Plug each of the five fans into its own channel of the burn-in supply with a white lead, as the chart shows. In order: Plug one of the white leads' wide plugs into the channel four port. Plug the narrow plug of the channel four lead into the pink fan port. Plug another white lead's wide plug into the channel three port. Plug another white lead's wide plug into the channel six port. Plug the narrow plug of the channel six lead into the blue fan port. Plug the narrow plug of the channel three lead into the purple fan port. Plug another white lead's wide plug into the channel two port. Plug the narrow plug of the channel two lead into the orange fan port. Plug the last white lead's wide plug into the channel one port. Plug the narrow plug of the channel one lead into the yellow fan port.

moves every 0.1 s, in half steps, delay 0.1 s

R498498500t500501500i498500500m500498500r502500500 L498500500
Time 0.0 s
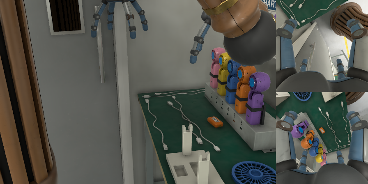C523 R568568487499600500454500589195t500390679i609500679m500609679r391500679e555535391 L482554534500600500546500411195t500610679i610500679m500390679r390500679e520500439

Rt500504501i493500502m500493502r507500502
Rt500523507i485500504m500485504r515500504
Rt500523507i485500504m500485504r515500504
Rt500523506i485500504m500485504r515500504
Rt500526503i485500503m500485503r515500503
Rt500530499i485500502m500485502r515500502
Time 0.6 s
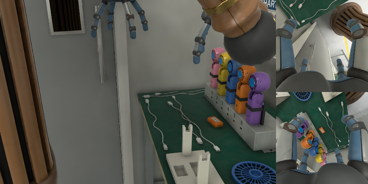C523 R568568487499600500454500589160t500414686i593500683m500593683r407500683e555534391 L482554535500600500546500411195t500610679i610500679m500390679r390500679e520500439

Rt500530498i485500502m500485502r515500502
Rt500529495i485500501m500485501r515500501
Rt500528491i485500500m500485500r515500500
Rt500528490i486500500m500486500r514500500
Rt500526487i489500499m500489499r511500499
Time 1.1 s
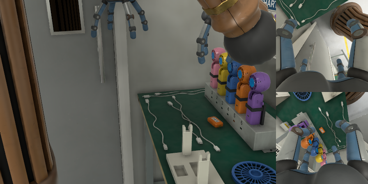C523 R568568487499600500454500589092t500460682i571500686m500571686r429500686e555534391 L482554535500600500546500411195t500610679i610500679m500390679r390500679e520500439

Rt500521490i491500499m500491499r509500499
Rt500519490
Rt500516491i495500498m500495498r505500498
R496498498t500515491i496500498m500496498r504500498
Rt500514491i496500498m500496498r504500498
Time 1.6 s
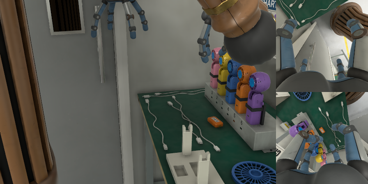C523 R568568487499600500454500589044t500494666i558500684m500558684r442500684e555534391 L482554535500600500546500411195t500610679i610500679m500390679r390500679e520500439

R496498498t500515486i496500498m500496498r505500498
Rt500516484i495500498m500495498r505500498
Rt500515485i495500498m500495498r505500498
Rt500514484i496500498m500496498r504500498
Rt500513483i496500498m500496498r503500498 L502502500t500497500i496500500m500504500r504500500e504492500
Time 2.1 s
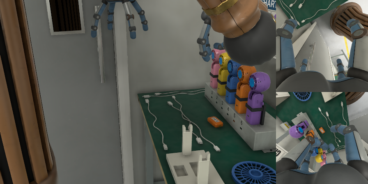C523 R568568487499600500454500589013t500519646i551500681m500551681r449500681e555535391 L482554535500600500546500411195t500610679i610500679m500390679r390500679e520500439

Rt500511484 L519518504t500491500i491500500m500509500r509500500e518462496
Rt500507488r501500499 L539534510t500488500i488500500m500512500r512500500e517458492
Rt500503492 L560548514t500490500i489500500m500511500r511500500e504480485
Rt500501495 L570558515t500492500i489500500m500511500r511500500
Rt500500497 L572560514t500495500i489500500m500511500r511500500
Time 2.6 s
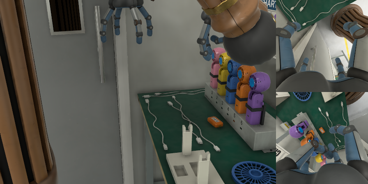C523 R568568487499600500454500589000t500534624i547500679m500547679r453500679e555535391 L491561536500600499546500411175t500598679i598500679m500402679r402500679e523494438

R496498500 L574562516t500495500i489500500m500511500r511500500
L574564518t500494500i489500500m500511500r511500500e492520505
Rt500501501 L574564518t500493500i489500500m500511500r511500500e487532509
L574562518t500492500i488500500m500512500r512500500
L576562518t500491500i488500500m500512500r512500500
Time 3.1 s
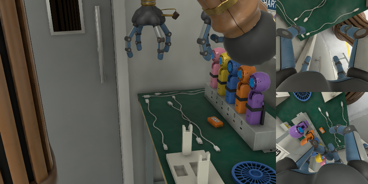C523 R567568487499600500454500589000t500534621i547500679m500547679r453500679e555535391 L512579541499600499546500411150t500588679i581500679m500419679r419500679e520498438

L576562518t500491500i488500500m500512500r512500500
L574562518t500491500i488500500m500512500r512500500
L568558517t500491500i488500500m500512500r512500500
L562550514t500491500i488500500m500512500r512500500
L548538513t500489500i488500500m500512500r512500500
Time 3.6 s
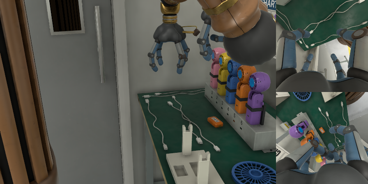C523 R567568487499600500454500589000t500535622i547500679m500547679r453500679e555535391 L533597546499600499546500411118t500575679i564500679m500436679r436500679e521503445

L533528511t500488500i488500500m500512500r512500500
L517514506t500488500i487500500m500513500r513500500
Lt500488500i487500500m500513500r513500500
Lt500487500i487500500m500513500r513500500
Lt500487500i487500500m500513500r513500500
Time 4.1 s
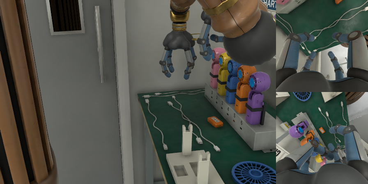C523 R567568487499600500454500589000t500535622i547500679m500547679r453500679e555535391 L541603548499600500546500411083t500557679i546500679m500454679r454500679e521505449

Rt500500501 Lt500487500i487500500m500513500r513500500
Lt500487500i487500500m500513500r513500500
Rt500500499 L496498500t500487499i487500499m500513499r513500499
Lt500487499i487500499m500513499r513500499
Lt500487499i494500499m500506499r506500499
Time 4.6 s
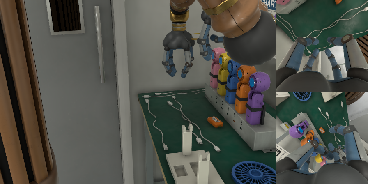C523 R567568487499600500454500589000t500535623i547500679m500547679r453500679e555535391 L541603548500600500546500411044t500537679i527500680m500473680r473500680e521505449

Lt500489500i494500500m500506500r506500500
Lt500489500r503500500
Rt500500502 Lt500499499i493500497m500507497r507500497
Rt500500501 Lt500501501i499500500m500501500r501500500
Lt500499500i499500500m500501500r501500500e494514503
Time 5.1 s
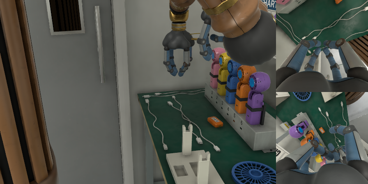C523 R567568487499600500454500589000t500535622i547500679m500547679r453500679e555535391 L541603548500600500546500411019t500521679i518500679m500482679r482500679e521505449

Rt500500499 Lt500491496i490500495m500510495r509500495e478538500
Lt500483491i479500487m500521487r521500487e464556502
Lt500501500i501500500m500499500r499500500e458560506
Lt500499500i497499498m500504498r503499498e457558509
Rt500500501 Lt500494498i490499494m500511494r511499494e457556513
